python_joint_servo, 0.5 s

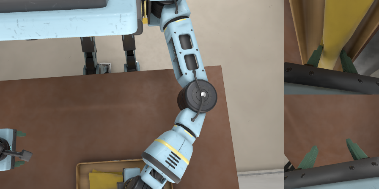R joints 138 45 -91 99 -78 98 -35, 522 -236 121, 0 0 -100, 100 -1 0, 77. L joints 120 17 -82 58 96 -85 -49, 656 89 28, 0 -26 -97, 100 0 0, 48. Torso joints 330. Base. Camera 527 155 893, -20 1 -98, 5 100 0
right.servo_j([2.401, 0.787, -1.586, 1.732, -1.358, 1.714, -0.605])
right.gripper.move(0.077)
left.servo_j([2.096, 0.293, -1.430, 1.009, 1.668, -1.492, -0.861])
left.gripper.move(0.048)
torso.move(0.330)
base.move(0.000, 0.000, 0.000)

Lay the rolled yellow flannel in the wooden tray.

right.servo_j([2.401, 0.786, -1.586, 1.733, -1.358, 1.714, -0.604])
left.servo_j([2.202, 0.415, -1.400, 1.194, 1.741, -1.591, -0.768])
left.gripper.move(0.058)
